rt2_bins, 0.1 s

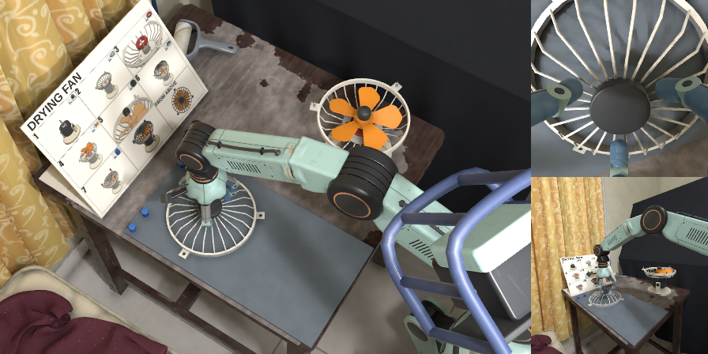R 606 163 65, 0 0 -100, 63 -77 0, 69, tips 0 -43 146, 37 21 146, -37 21 146. Base. Camera -31 670 1664, 32 -35 -88, -76 -65 -2

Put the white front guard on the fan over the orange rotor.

0 128 128 128 128 128 128 130 128 128 128 128 128 128 128 128 128 128 128 128
